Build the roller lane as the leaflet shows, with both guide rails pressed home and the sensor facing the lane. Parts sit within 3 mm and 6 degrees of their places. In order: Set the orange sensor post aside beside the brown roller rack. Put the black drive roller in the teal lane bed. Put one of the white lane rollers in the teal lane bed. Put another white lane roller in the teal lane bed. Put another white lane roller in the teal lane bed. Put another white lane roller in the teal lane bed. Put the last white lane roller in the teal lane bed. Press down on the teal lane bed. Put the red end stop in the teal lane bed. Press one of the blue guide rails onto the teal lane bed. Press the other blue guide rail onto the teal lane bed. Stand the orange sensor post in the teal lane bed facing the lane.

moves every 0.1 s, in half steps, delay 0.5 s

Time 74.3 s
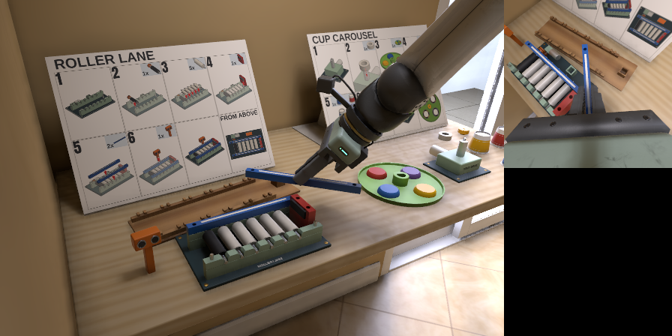C529 R519592404439578517525499597011e592477351

R472490446500464500500
R470496446498464500500
R472506448498466500500
R481524461500470500500
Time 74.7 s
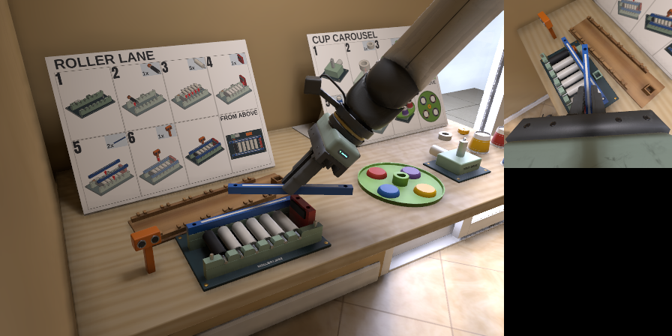C529 R512590392437578500499500600011e587474349

R488536477500476500500
R495526490
R498508496
hold
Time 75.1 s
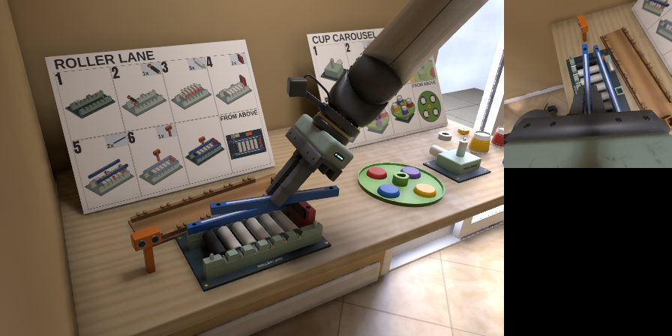C529 R506588380440578482472500596011e582473347

hold
R500508500500498502500
R502514500
R502518500
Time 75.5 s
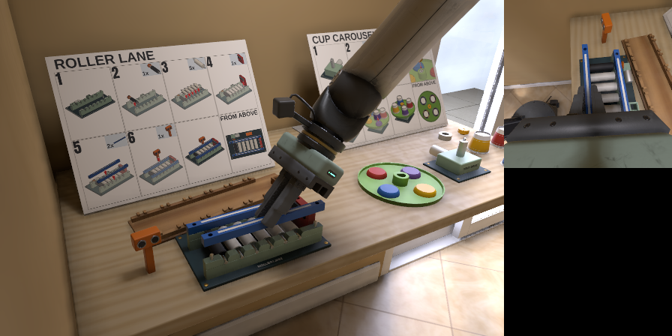C529 R503593374444578472456500590011e578478351

R500518500
R500518500
R500516500
R500516500
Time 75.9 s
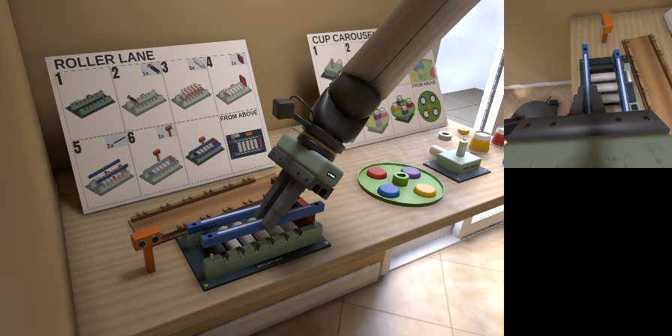C529 R503593374444578472456500590011e578478352

R500514500
R500508500
hold
hold
